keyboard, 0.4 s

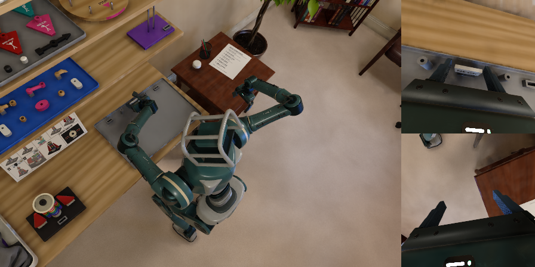R 468 1479 999, 0 100 0, -62 0 79, 110. L -181 1518 970, -54 65 53, 70 0 71, 73. Base. Camera 1553, 13 88 46, 99 -15 0

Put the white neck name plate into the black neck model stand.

L> x50
